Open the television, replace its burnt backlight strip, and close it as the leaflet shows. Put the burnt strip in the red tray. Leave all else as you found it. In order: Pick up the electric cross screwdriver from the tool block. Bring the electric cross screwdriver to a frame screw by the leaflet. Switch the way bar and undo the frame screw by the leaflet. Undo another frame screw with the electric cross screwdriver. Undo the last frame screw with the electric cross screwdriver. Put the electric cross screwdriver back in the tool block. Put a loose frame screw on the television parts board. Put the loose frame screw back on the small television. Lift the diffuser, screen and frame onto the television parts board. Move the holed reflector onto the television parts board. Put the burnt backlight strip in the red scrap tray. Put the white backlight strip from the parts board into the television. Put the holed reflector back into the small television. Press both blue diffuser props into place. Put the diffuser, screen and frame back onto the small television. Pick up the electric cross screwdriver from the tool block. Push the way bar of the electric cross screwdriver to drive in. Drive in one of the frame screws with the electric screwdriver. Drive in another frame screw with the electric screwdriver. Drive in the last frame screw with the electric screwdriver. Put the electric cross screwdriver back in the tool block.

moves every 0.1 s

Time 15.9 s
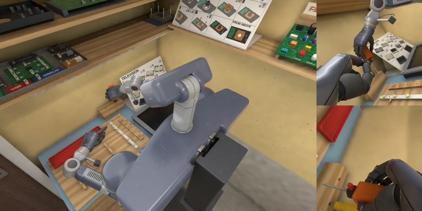C546 R429693452471573562410500457036t517521624i521572625m505572625r488571622l472576609e536681438 L421704383523574563486567427000t533422595i528394624m505460564r490463559l478462555e466716306

R551503477500520500500r500494499l500498500 L534516542510516498500
R551504477500521500500 L534515544510516498500
R551503477500521499500e518523481 L534515545509515498500
R546502479500518499500l501498500e513517484 L535515544509515499500
R538501483500515499500 L534515543509515499500
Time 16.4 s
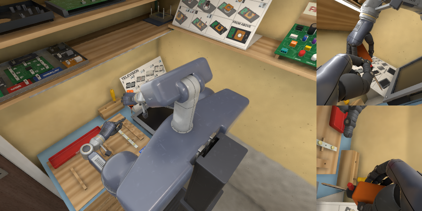C546 R456695441493573568400499491036t517521624i521572625m505572625r488571622l473574609e548695427 L441712408545562565469579447000t533422595i528394624m505460564r490463559l478462555e463715311

R527501488500511499500 L531513540508514498500
R517501492500507499500 L527511535507512498500
R509501495t499537486m500489497l500499500 L519508525505508499500
R503499497500501499500 L512504515503505500500
L506500506
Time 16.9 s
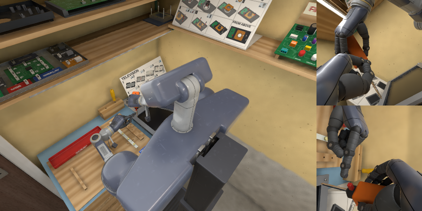C546 R462695438500573568400499500036t516521624i521572625m505572625r488572622l473572609e550698424 L453717423557555561463584460000t533422595i528394624m505460564r490463559l478462555e458711322

R500499498m500488496r501493498l500498500 L502499501501501500500
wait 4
L500499498
hold
R500499499 L500499498
L500499498
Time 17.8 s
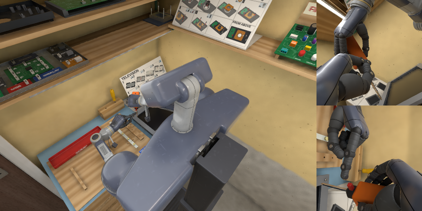C546 R462695439500573568400499500036t516521624i521572625m504572625r488571622l473571609e550698424 L453717423557554561463584460000t533422595i528394624m505460564r490463559l478462555e457711323

hold
hold
L501501506
L501503514
L501502515
L500501512
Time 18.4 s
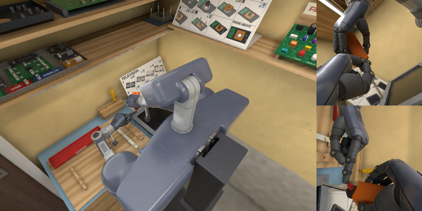C546 R462695439500573568400499500036t516521624i521572625m504572625r488571622l473571609e550698424 L453718427558554561463584461000t533422595i528394624m505460564r490463559l478462555e456709327

L501500509i501497498
L501499507i500496498
L501499504i499496497
hold
Li499495497
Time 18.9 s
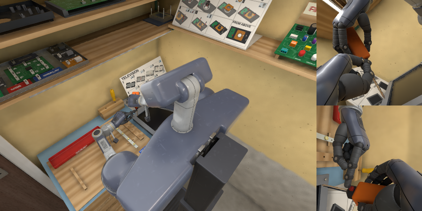C546 R462695439500573568400500500036t516521624i521571625m504572625r488571622l473571609e550698424 L453718431558554561463584461000t533422595i529394624m505460564r490463559l478462555e454708329

Li499495496
L500499498
L500499489i499495496
R502499497500501500500 L499498478i499496495
R512498502500504500500m500489497r500494499l501498500 L492496467i500499499
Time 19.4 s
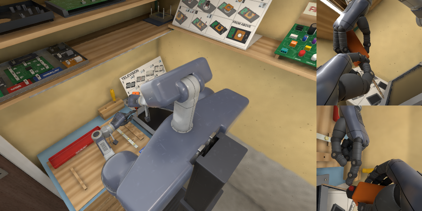C546 R462695439500573568400500501036t515521624i521571625m504571625r488571622l473571609e550698424 L453718427557554561463584461000t533422595i528389620m505460564r490463559l478462555e456710326

R525498508500508500500 L484492460i500502501
R540498516500513499500 L477490457500500500500
R552498521500516499500e529507484 L473488456i500503502
R556498522500518499500e531506482 L470487455i500501501
R556498523501519499500e528505480 L468487455i500500501
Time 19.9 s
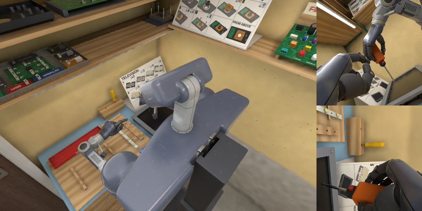C546 R485695448517573566403500525036t515521624i521571625m504571625r488571622l473571609e563702416 L440712404557554562463584460000t533422595i528391621m505460564r490463559l478462555e457713317

R557498524500519499500e525505479 L468487456
R557498526500519498500e523504480 L467487456
R557499525500519498500e521502480 L468486456
R557500524500519499500e519502480 L469486457
R556499523500519499500e516501484 L470487458e477496488
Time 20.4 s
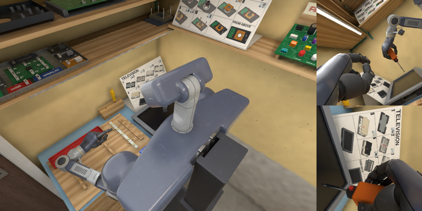C546 R517695461540573555418502557036t515521624i521571625m504571625r488571622l473571609e576704403 L422706381557554562463584460000t533422595i528391622m505460564r490463559l478462555e450712315

R555497524500519499500e513498489 L470487459e470494473
R555496524501518498500e512496492 L468487458e467491461
R554497523501518498500e512496494 L467488456e465486456
R547500520500515499500e506499495 L468488455e467482453
R537503516500512499500e494506492 L471488456e469477451
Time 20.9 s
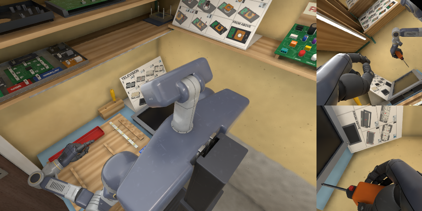C546 R547695474557572539441503581036t515521624i521571625m504571625r488571622l473571609e581703397 L405699358557554562463584461000t533422595i528391622m505460564r490463559l478462555e433706294

R521509508e483514486 L474489461e473474456
R507514502501502500500e478517481 L477491468e476472463
R501510499e484512486 L483493477e482477473
R499503498 L489496485e488482483
R500499499 L496498493e494490492
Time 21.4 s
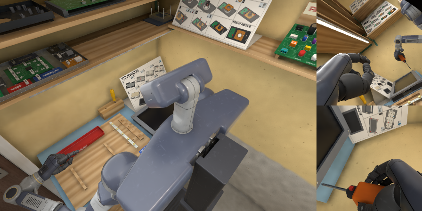C546 R553700476560572536446503584036t515521624i521571625m504571625r488571622l473571609e574709391 L394695343557554562463584460000t533422595i528391622m505460564r490463559l478462555e422693277

hold
hold
hold
L501499499
hold
R500500498
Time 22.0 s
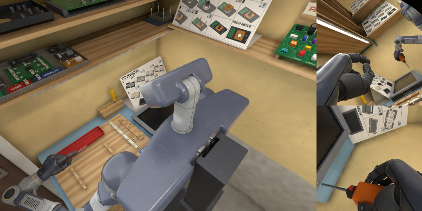C546 R553700476560572536446503584036t515521624i521571625m504571625r488571622l473571609e574709390 L394694342557554561463584460000t533422595i528391622m505460564r490463559l478462555e422692276

R500504498e492504495
R499506497t499538486r501493498l499499500e487507491
R499505497e487506492
R500503498e489505494
R502504500e491504495
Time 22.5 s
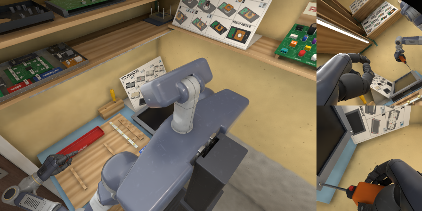C546 R552703475560572536446503584036t515521624i521571625m504571625r488571622l472571610e568712386 L393694342557554561463584460000t533422595i528391622m505460564r490463559l478462555e422692276

R503504501r500494498l501498499e492503496
R504503502e493502497
R503502501e494501498
hold
hold
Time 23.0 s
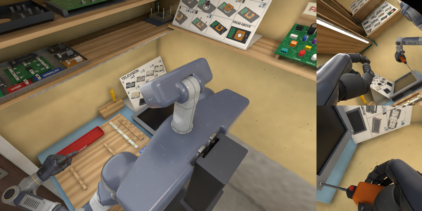C546 R553704476560572536446503584036t515521624i521571625m504571625r488571621l473571609e565713385 L393694342557554561463584460000t533422595i528391622m505460564r490463559l478462555e422692276

hold
R502501500
R501504500
R501506499
hold
R501506500
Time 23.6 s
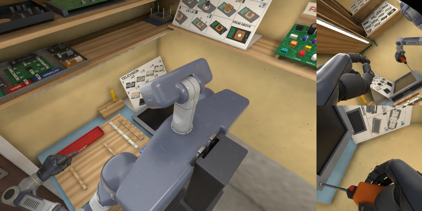C546 R553704476560572536446502584036t514521624i521571625m504572625r487571621l473571609e564714383 L393694342557554562463584461000t533422595i528391622m505460564r490463559l478462555e422692276

hold
R502506500t502538486r501494499l500498500
hold
R502507500
hold
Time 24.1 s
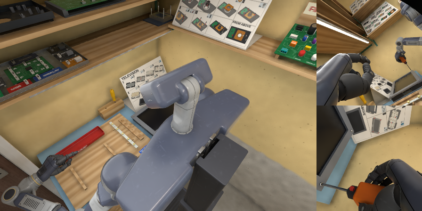C546 R553704476560571537446502584036t513521624i521571625m504572625r488572622l472571609e563714383 L393694342557554562463584461000t533422595i528391622m505460564r490463559l478462555e422692276

hold
hold
hold
hold
Rt504538486l501498500
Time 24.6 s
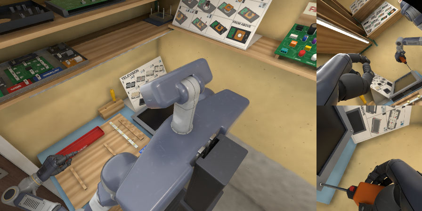C546 R553704476560571537446501584036t513521624i521571625m504572625r488572622l472571609e563714383 L393694342557554562463584461000t533422595i528391622m505460564r490463559l478462555e422692276

hold
hold
hold
hold
R502508501
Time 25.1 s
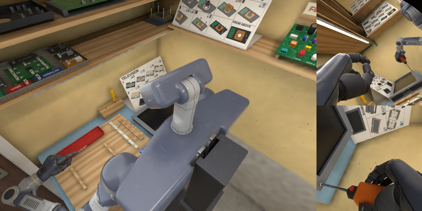C546 R553704476560571537446501584036t513521624i521571625m504572625r488572622l472571609e563714383 L393694342557554562463584461000t533422595i528391622m505460564r490463559l478462555e422692276

R502507501
hold
hold
hold
R502507500
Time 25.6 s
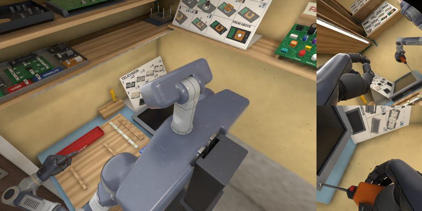C546 R553704476560571537446502584036t514521624i521571625m504572625r488572622l472571609e563714383 L393694342557554562463584461000t533422595i528391622m505460564r490463559l478462555e422692276

hold
R502507501t505538486
hold
hold
hold
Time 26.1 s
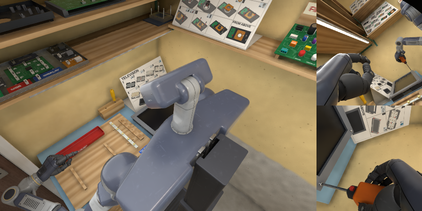C546 R553704476560571537446502584036t514521624i521571625m504571625r488571622l472571609e564714383 L393694342557554562463584461000t533422595i528391622m505460564r490463559l478462555e422692276

hold
hold
hold
hold
hold
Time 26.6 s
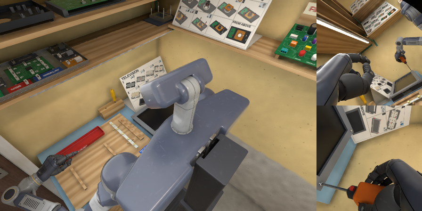C546 R553704476560571537446502584036t514521624i521571625m504571625r488571622l472571609e564714383 L393694342557554562463584461000t533422595i528391622m505460564r490463559l478462555e422692276

hold
hold
hold
hold
hold
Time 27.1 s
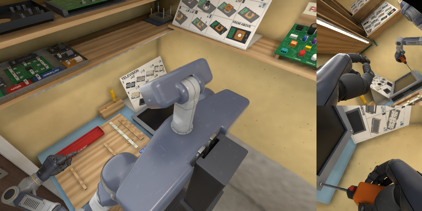C546 R553704476560571537446502584036t514521624i521571625m504571625r488571622l472571609e564714383 L393694342557554562463584461000t533422595i528391622m505460564r490463559l478462555e422692276

hold
hold
hold
hold
Rt506538486
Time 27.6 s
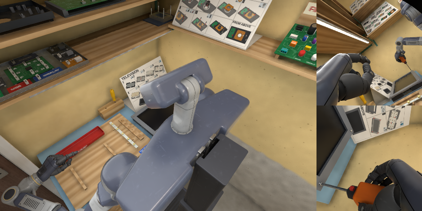C546 R553704476560571537446502584036t514521624i521571625m504571625r488571622l472571609e564714383 L393694342557554562463584461000t533422595i528391622m505460564r490463559l478462555e422692276

hold
hold
R502507501
hold
hold
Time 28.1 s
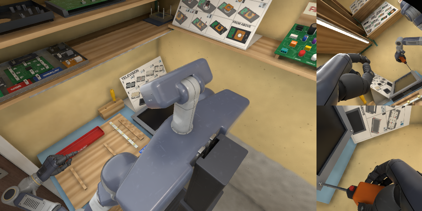C546 R553704476560571537446502584036t515520624i521571625m504571625r488571622l472570609e564714384 L393694342557554562463584461000t533422595i528391622m505460564r490463559l478462555e422692276

hold
hold
hold
hold
hold
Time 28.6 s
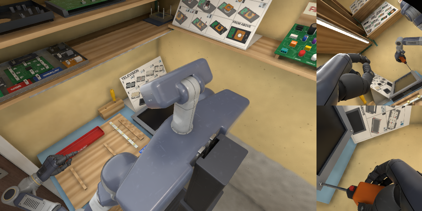C546 R553704476560571537446502584036t515520624i521571625m504571625r488571622l472570609e564714384 L393694342557554562463584461000t533422595i528391622m505460564r490463559l478462555e422692276

hold
hold
hold
hold
hold
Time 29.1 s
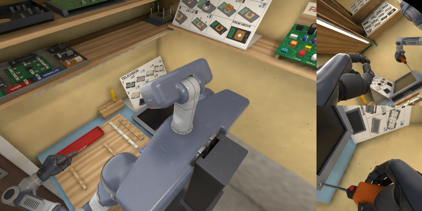C546 R553704476560571537446502584036t515520624i521571625m504571625r488571622l472570609e564714384 L393694342557554562463584461000t533422595i528391622m505460564r490463559l478462555e422692276

hold
hold
hold
R501504504
R499501506e503498510
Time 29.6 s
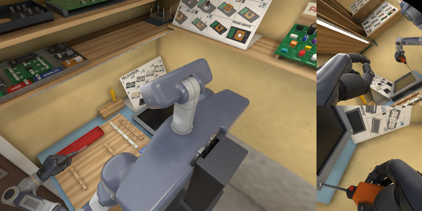C546 R553703476560571536446503584036t515520624i521571625m504571625r488571622l473570609e565713385 L393694342557554562463584461000t533422595i528391622m505460564r490463559l478462555e422692276

R498501507499500500500e500499510
R497500507e498499507
R497500506
R497499507
R495498508
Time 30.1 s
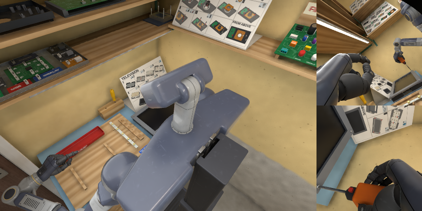C546 R551704479561572534447505584036t514519624i522569625m504570625r488571622l473571609e566712390 L393694342557554561463584460000t533422595i528391622m505460564r490463559l478462555e422692276

R492496511
R486493515503496501500i498483494m501491497r499495498l500498500
R479489520503491502500
R469489529502482502500
R461490536502473501500t503539486i499480494r500496499l499498500e514481532
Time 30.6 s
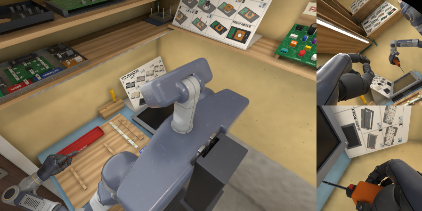C546 R539700492553572545431505572035t519521624i520572625m505571626r487569621l473570609e570707402 L393694343557554561463584460000t533422595i528391622m505460564r490463559l478462555e422692276

R458492540501467501500i500478493m500490496
R458494540501466501500
R462497535501472501500t499537486l500498500
R469501528501479501500
R477504520501488501500
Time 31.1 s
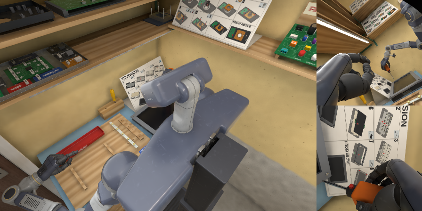C546 R518700512525572564405504531035t519521624i520572625m505571625r487569621l473568609e574696418 L394694343557554561463584460000t533422595i528391622m505460564r490463559l478462555e422692276

R485505512t498537486
R492502505
R498499501
Rt497538486
hold
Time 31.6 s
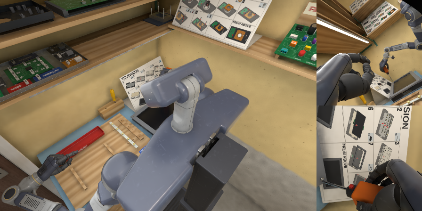C546 R515701514523572565405504530035t518521624i520572625m505571625r487569621l473568609e572695421 L394694342557554561463584460000t533422595i528391622m505460564r490463559l478462555e422692276

R500498499
R496497502500500498500
R493496504500500496500
R491496504500500496500t497537486r501496499
R493496503500500497500
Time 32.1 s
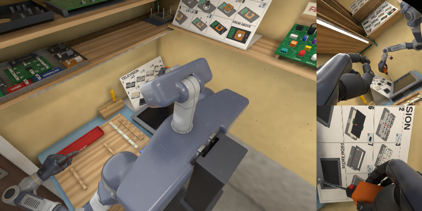C546 R512701516527571565405508530036t517521624i520572625m505571625r487570621l472568609e570692424 L394694343557554561463584460000t533422595i528391622m505460564r490463559l478462555e422692276

R496496501501500498500
hold
Rt496537486l501498500
hold
R501499498
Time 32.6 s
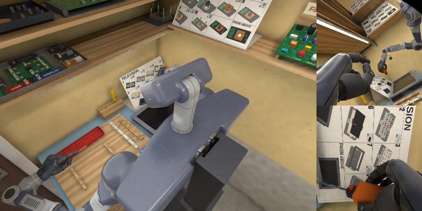C546 R511700517528570565405509530036t516521624i520571625m505571625r487570621l473569609e569691425 L394694343557554561463584460000t533422595i528391622m505460564r490463559l478462555e422692276

R500501496
R500503493
R500503493
R500502494
R500501498
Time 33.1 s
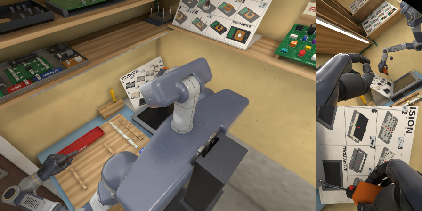C546 R511702514528570565405509530036t516521624i520571625m505571625r487570621l473569609e570693424 L394694343557554561463584460000t533422595i528391622m505460564r490463559l478462555e422692276

R501502502
R501503503
R500502502
hold
hold
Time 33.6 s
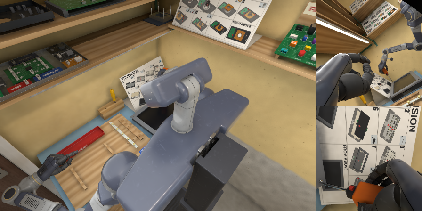C546 R511703516528570565405509530036t515520624i520571625m505571625r487570621l473569610e569693424 L394694342557554561463584460000t533422595i528391622m505460564r490463559l478462555e422692276

hold
R501498499
R500496499
R498496500500500500500
R497497500
R498499499
R500500498
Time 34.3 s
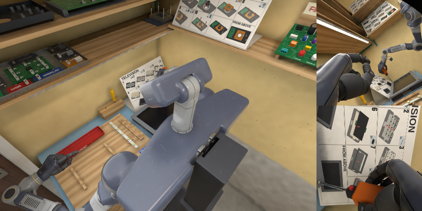C546 R510703516528571565405510530036t515520624i520571625m505571625r487570621l473569610e569693425 L394694343557554561463584460000t533422595i528391622m505460564r490463559l478462555e422692276

hold
R501499499
hold
hold
R500499498
R500503498
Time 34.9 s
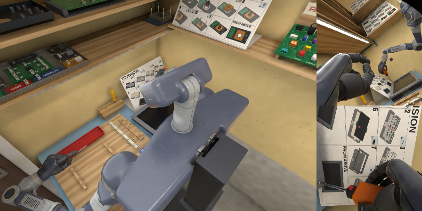C546 R510704516528571565405509530036t515520624i520571625m505571625r487570621l473569610e568693424 L394694343557554561463584460000t533422595i528391622m505460564r490463559l478462555e422692276

R501507499
R501509499
R501510499i500480494m500490497r501496499
hold
hold
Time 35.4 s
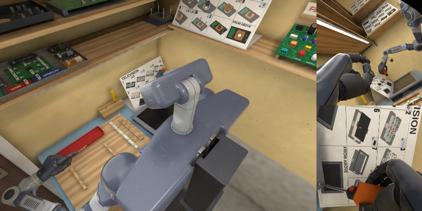C546 R509704515527569567405509530036t512520624i520571625m504571625r488571621l472570610e568694423 L393694342557554562463584461000t533422595i528391622m505460564r490463559l478462555e422692276

R503509500
hold
R503510500
R503510500t502538487i501481495
hold
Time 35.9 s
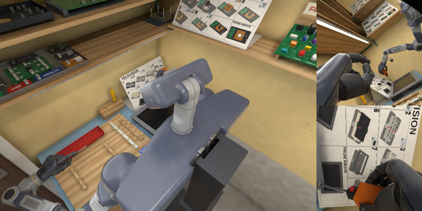C546 R509704515527569567405508530036t512520624i520570625m504571625r488571621l472570610e568694423 L393694342557554562463584461000t533422595i528391622m505460564r490463559l478462555e422692276

hold
Rt503539487r500496499
hold
hold
Rt504539486
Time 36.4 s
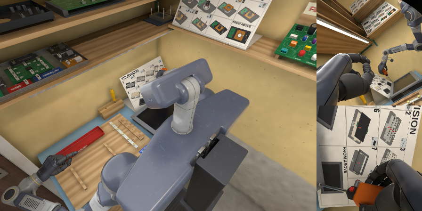C546 R509704515527569567405508530036t512520624i521570625m504571625r487571621l472570610e568694423 L393694342557554562463584461000t533422595i528391622m505460564r490463559l478462555e422692276

hold
hold
Rt505539486
hold
hold
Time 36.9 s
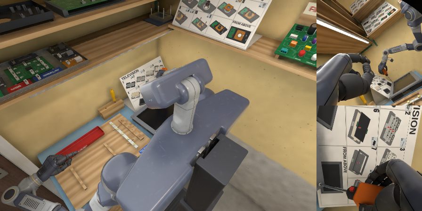C546 R509704515527569567405508530036t512520624i521570625m504571625r487571621l472570610e568694423 L393694342557554562463584461000t533422595i528391622m505460564r490463559l478462555e422692276

R504510500
hold
Rt506539486
R503510500
hold
